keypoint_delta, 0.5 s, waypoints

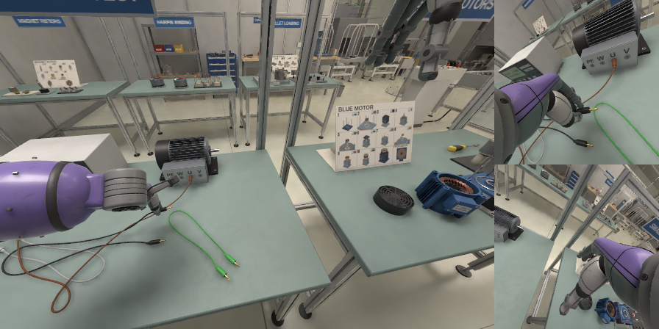R 217 34 279, 0 100 0, 5 0 100, 96, tips 15 -12 123, 21 106 124, 4 106 125, -13 107 122. L -276 425 307, 4 100 4, 66 0 -75, 6, tips 13 -38 123, 24 -57 126, 6 -62 123, -10 -42 56. Base. Camera 522, 0 63 78, 100 0 0

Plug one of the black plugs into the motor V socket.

R501500501499501499499501499 L560497543495499519490499488t503492498i498507498m500500500r500500501 B500500500
